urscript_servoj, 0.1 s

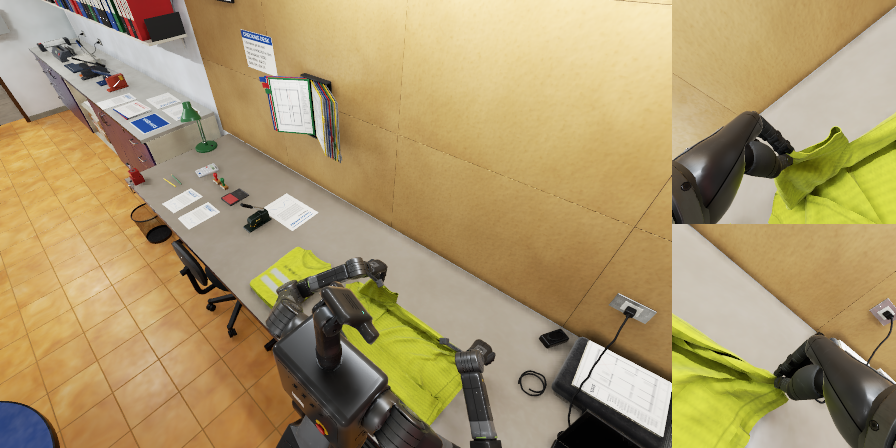R joints 30 44 -36 116 21 -75 45, 498 -227 101, 14 0 -99, 99 0 14, 0, tips 15 40 125, 22 51 126, 3 48 125, -13 47 121, -28 49 109. L joints 34 40 -28 120 27 -86 40, 498 227 164, 14 -1 -99, -99 0 -14, 0, tips 13 -39 124, 22 -50 126, 7 -51 126, -13 -47 121, -28 -49 109. Torso joints 281. Base. Camera -244 -351 1359, 49 55 -68, 71 -70 -6
servoj([0.5306, 0.7612, -0.6271, 2.0324, 0.3752, -1.3134, 0.7897]) # right
rq_move(255) # right
set_thumb([0.015, 0.040, 0.125]) # right
set_index([0.022, 0.051, 0.126]) # right
set_middle([0.003, 0.048, 0.125]) # right
set_ring([-0.013, 0.047, 0.121]) # right
set_little([-0.028, 0.049, 0.109]) # right
servoj([0.5977, 0.7040, -0.4905, 2.0970, 0.4647, -1.5013, 0.6922]) # left
rq_move(255) # left
set_thumb([0.013, -0.039, 0.124]) # left
set_index([0.022, -0.050, 0.126]) # left
set_middle([0.007, -0.051, 0.126]) # left
set_ring([-0.013, -0.047, 0.121]) # left
set_little([-0.028, -0.049, 0.109]) # left
set_torso([0.281])
set_base([0.000, 0.000, 0.0000])

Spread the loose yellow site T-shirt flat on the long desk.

servoj([0.5264, 0.7639, -0.6261, 2.0362, 0.3742, -1.3127, 0.7916]) # right
set_thumb([0.020, 0.082, 0.102]) # right
set_index([0.018, 0.025, 0.113]) # right
set_middle([0.005, 0.037, 0.119]) # right
set_little([-0.028, 0.050, 0.109]) # right
servoj([0.5922, 0.7074, -0.4886, 2.1032, 0.4647, -1.5016, 0.6942]) # left
set_thumb([0.020, -0.079, 0.101]) # left
set_index([0.018, -0.025, 0.113]) # left
set_middle([0.005, -0.038, 0.119]) # left
set_ring([-0.013, -0.048, 0.122]) # left
set_little([-0.027, -0.049, 0.109]) # left
